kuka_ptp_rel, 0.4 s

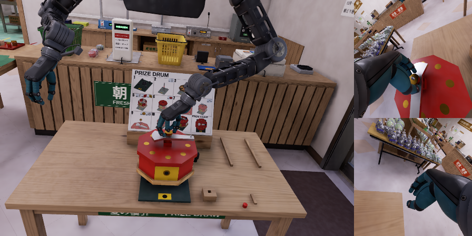R joints -24 50 -8 129 7 -70 62, 387 -341 1142, 0 0 -100, 92 -38 0, 22, tips 15 29 124, 24 66 126, 7 65 125, -10 41 66. L joints 4 46 -59 113 24 -38 4, 292 85 1015, -1 0 -100, -55 84 0, 36, tips 15 -22 124, 24 -72 126, 6 -72 125, -10 -40 66. Torso joints 698. Base. Camera 1110 123 1516, -88 -1 -47, -7 99 10

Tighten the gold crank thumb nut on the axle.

R: PTP_REL {A1 0.11, A2 -0.03, A3 -0.05, A4 -0.04, A5 0.01, A6 -0.02, A7 -0.02}
L: PTP_REL {A1 -21.57, A2 -19.85, A3 16.21, A4 1.34, A5 -38.69, A6 -13.98, A7 33.49}
L: GRIP(35.1)
